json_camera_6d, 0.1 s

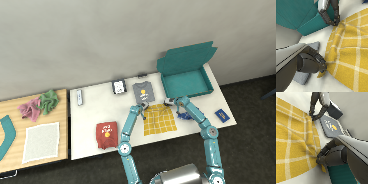R 263 119 1400, 5 42 90, -84 -47 27, 0, tips 16 47 124, 21 60 124, 4 54 125. L 61 150 1397, 6 42 90, -56 76 -32, 0, tips 17 -52 123, 21 -66 124, 5 -50 124. Base. Camera 1344, -5 -42 -90
{"right": {"position": [0.263, 0.119, 1.400], "rotation": [-0.539, 0.774, -0.331, -0.840, -0.470, 0.271], "gripper": 0.000, "thumb": [0.016, 0.047, 0.124], "index": [0.021, 0.060, 0.124], "middle": [0.004, 0.054, 0.125]}, "left": {"position": [0.061, 0.150, 1.397], "rotation": [0.824, 0.492, -0.280, -0.564, 0.761, -0.321], "gripper": 0.000, "thumb": [0.017, -0.052, 0.123], "index": [0.021, -0.066, 0.124], "middle": [0.005, -0.050, 0.124]}, "base": [0.000, 0.000, 0.000]}

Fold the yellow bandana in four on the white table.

{"right": {"position": [0.263, 0.120, 1.402], "rotation": [-0.539, 0.778, -0.323, -0.840, -0.470, 0.269], "gripper": 0.000, "thumb": [0.017, 0.064, 0.117], "index": [0.020, 0.053, 0.122], "middle": [0.004, 0.048, 0.122]}, "left": {"position": [0.061, 0.152, 1.399], "rotation": [0.824, 0.496, -0.273, -0.564, 0.760, -0.323], "gripper": 0.000, "thumb": [0.017, -0.064, 0.117], "index": [0.020, -0.057, 0.122], "middle": [0.004, -0.046, 0.122]}, "base": [0.000, 0.000, 0.000]}
